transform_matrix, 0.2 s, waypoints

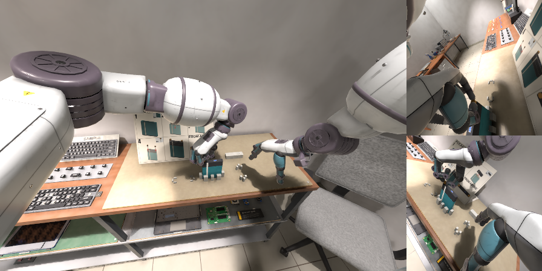R 491 -368 142, 0 0 -100, 97 23 0, 119, tips 21 -14 152, 30 130 154, 6 130 154. L 594 -130 132, 1 0 -100, 39 -92 1, 0, tips 24 -43 133, 27 -72 135, 9 -56 79. Camera 203 -23 588, 77 -21 -61, -26 -97 0
right matrix: -0.234 0.972 -0.001 0.491 0.972 0.234 0.000 -0.368 0.000 -0.001 -1.000 0.142; gripper: 0.119; thumb: 0.021 -0.014 0.152; index: 0.030 0.130 0.154; middle: 0.006 0.130 0.154
left matrix: 0.922 0.386 0.010 0.594 0.386 -0.922 -0.001 -0.130 0.009 0.005 -1.000 0.132; gripper: 0.000; thumb: 0.024 -0.043 0.133; index: 0.027 -0.072 0.135; middle: 0.009 -0.056 0.079

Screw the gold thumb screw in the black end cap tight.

right matrix: -0.233 0.972 -0.001 0.492 0.972 0.233 0.000 -0.368 0.001 -0.001 -1.000 0.142; thumb: 0.021 -0.013 0.152; middle: 0.006 0.130 0.155
left matrix: 0.645 0.764 0.000 0.594 0.764 -0.645 -0.001 -0.131 0.000 0.001 -1.000 0.132; gripper: 0.001; thumb: 0.024 -0.043 0.132
